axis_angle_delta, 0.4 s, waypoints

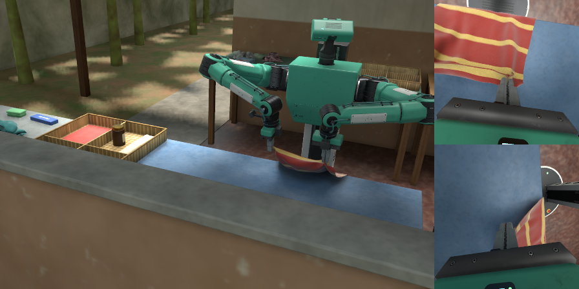R 511 -118 150, -20 1 -98, -98 6 20, 2. L 525 118 153, -20 1 -98, 5 100 0, 3. Base. Camera 2111 305 903, -84 -35 -41, -40 92 2

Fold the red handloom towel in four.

right position: 5.2 0.0 -0.3; rotation: 0.07 -0.99 -0.10 0.6; gripper: 0.3
left position: 5.3 0.0 -0.4; rotation: 0.01 -1.00 0.04 0.6; gripper: 0.3
base: 0.0 0.0 0.0
